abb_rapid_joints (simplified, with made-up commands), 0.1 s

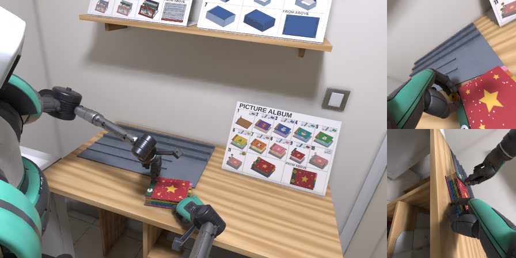R joints 47 16 -62 72 86 -46 -84, 495 101 0, 32 31 -90, -27 94 22, 0, tips 33 78 94, 29 110 122, 6 40 64, -10 37 59, -22 37 54. L joints 60 59 -78 117 31 -102 118, 441 289 67, 2 5 -100, -48 -87 -5, 17, tips 15 -31 125, 24 -63 126, 6 -63 126, -10 -40 66, -22 -39 59. Torso joints 297. Base. Camera 171 -475 679, 42 78 -45, 89 -44 8
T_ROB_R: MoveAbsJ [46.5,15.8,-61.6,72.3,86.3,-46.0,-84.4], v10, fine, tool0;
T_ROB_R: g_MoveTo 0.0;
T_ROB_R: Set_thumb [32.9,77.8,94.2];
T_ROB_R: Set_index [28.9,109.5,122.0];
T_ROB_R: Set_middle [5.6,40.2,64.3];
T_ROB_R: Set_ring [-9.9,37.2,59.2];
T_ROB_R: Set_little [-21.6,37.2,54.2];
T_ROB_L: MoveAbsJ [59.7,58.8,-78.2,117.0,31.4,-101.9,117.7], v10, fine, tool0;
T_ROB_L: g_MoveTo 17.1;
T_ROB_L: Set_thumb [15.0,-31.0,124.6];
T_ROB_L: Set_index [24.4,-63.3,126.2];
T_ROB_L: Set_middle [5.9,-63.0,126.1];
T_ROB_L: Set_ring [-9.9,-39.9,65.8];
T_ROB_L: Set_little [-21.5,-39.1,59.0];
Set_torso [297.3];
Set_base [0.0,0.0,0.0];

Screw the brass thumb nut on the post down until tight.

T_ROB_R: MoveAbsJ [46.6,15.6,-61.8,72.1,85.9,-45.8,-84.1], v20, fine, tool0;
T_ROB_R: Set_thumb [33.1,78.0,94.3];
T_ROB_R: Set_index [29.5,109.7,121.4];
T_ROB_R: Set_middle [5.7,39.7,64.3];
T_ROB_R: Set_ring [-10.0,37.2,59.1];
T_ROB_R: Set_little [-21.6,37.1,54.6];
T_ROB_L: MoveAbsJ [59.7,58.8,-78.3,117.0,31.4,-101.8,117.7], v20, fine, tool0;
T_ROB_L: g_MoveTo 2.9;
T_ROB_L: Set_thumb [16.0,-40.0,120.6];
T_ROB_L: Set_index [22.4,-60.3,123.2];
T_ROB_L: Set_middle [5.9,-61.0,123.1];
T_ROB_L: Set_ring [-9.9,-39.9,63.8];
T_ROB_L: Set_little [-20.5,-39.1,57.1];
Set_base [0.0,-0.1,0.0];
